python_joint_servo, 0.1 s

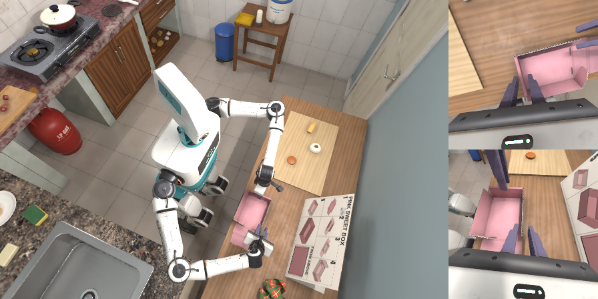R joints 72 52 -82 89 -63 62 -59, 496 -141 69, -1 66 -75, 99 -7 -7, 26. L joints 100 17 -106 101 -85 73 76, 427 23 76, 5 -4 -100, -9 -100 3, 26. Torso joints 315. Base. Camera 424 -457 1356, -20 44 -87, 91 42 0
right.servo_j([1.259, 0.910, -1.431, 1.550, -1.104, 1.081, -1.035])
right.gripper.move(0.026)
left.servo_j([1.751, 0.305, -1.859, 1.757, -1.488, 1.268, 1.331])
left.gripper.move(0.026)
torso.move(0.315)
base.move(0.000, 0.000, 0.000)

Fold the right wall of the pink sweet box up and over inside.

right.servo_j([1.285, 0.978, -1.463, 1.582, -1.082, 1.091, -0.825])
right.gripper.move(0.018)
left.servo_j([1.762, 0.361, -1.866, 1.909, -1.619, 1.173, 1.235])
left.gripper.move(0.032)
